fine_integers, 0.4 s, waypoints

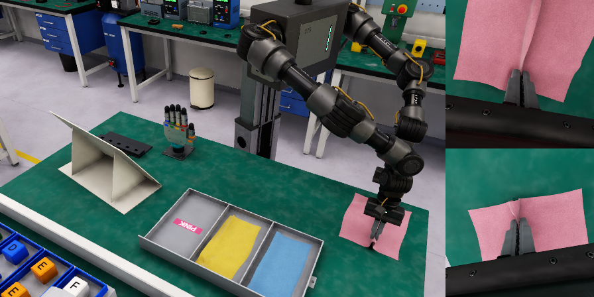R 621 -193 30, 9 -24 -97, -93 -36 0, 2. L 556 -27 30, 10 -25 -96, -93 -36 0, 3. Base. Camera 850 -1068 924, -61 53 -59, 65 76 1
62111,-19315,2961,24531,-16825,3205,227,55646,-2728,2996,24538,-16782,3338,280,0,0,0

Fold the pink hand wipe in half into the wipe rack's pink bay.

62155,-19409,5808,24513,-16839,3217,171,55612,-2783,5852,24544,-16785,3318,498,-5,0,-1
